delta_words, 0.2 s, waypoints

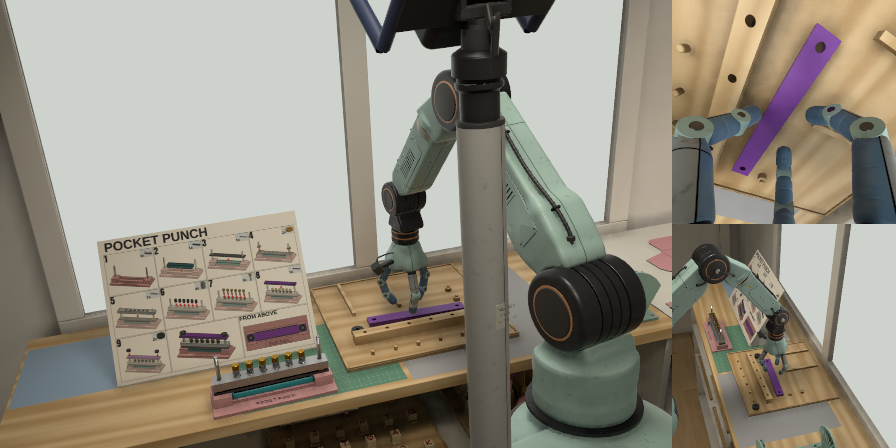R 107 740 1301, 0 100 0, -20 0 98, 52, tips 0 -35 146, 29 17 145, -29 17 146. Base. Camera 787, -3 38 92, 100 7 0

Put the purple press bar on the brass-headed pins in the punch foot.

R right 0 close 24t500514497i486492496m515492495 B500500500
